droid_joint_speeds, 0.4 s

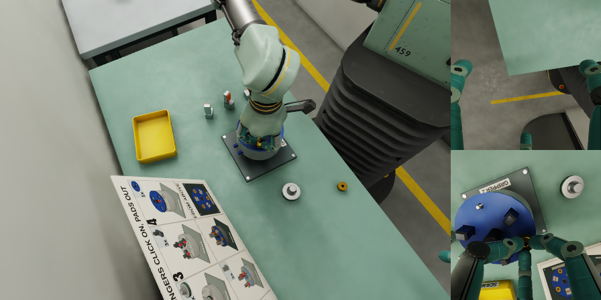R joints 115 34 -110 103 -100 96 -165, 485 -160 134, 0 0 -100, 94 34 0, 10, tips 0 -11 144, 12 6 145, -13 6 145. L joints 121 50 -105 95 -111 120 -86, 487 304 217, 0 0 -100, 0 -100 0, 142, tips 0 82 147, 71 -41 147, -71 -41 147. Torso joints 279. Base. Camera 731 3 689, -28 -34 -90, -68 73 -6

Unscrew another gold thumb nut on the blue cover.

[0.02, 0.00, 0.00, 0.00, 0.01, 0.02, -0.01, 0.90, 0.000, -0.032, 0.011, 0.037, 0.020, 0.016, -0.036, 0.022, 0.017, 0.00, 0.00, 0.00, 0.00, 0.00, 0.00, 0.00, 0.00, 0.000, 0.000, 0.000, 0.000, 0.000, 0.000, 0.000, 0.000, 0.000, 0.000, 0.000, 0.000, 0.000]
